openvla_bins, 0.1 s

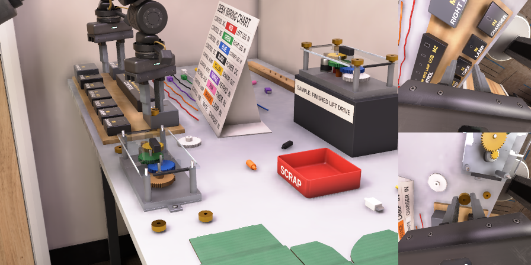R -106 -57 1218, 3 94 34, -74 25 -62, 25. L -229 -177 1417, 4 94 34, -81 23 -55, 35. Base. Camera 1272, -3 -94 -35

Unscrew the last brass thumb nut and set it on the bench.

128 132 131 129 139 132 50 128 128 128 128 128 128 81 128 128 128
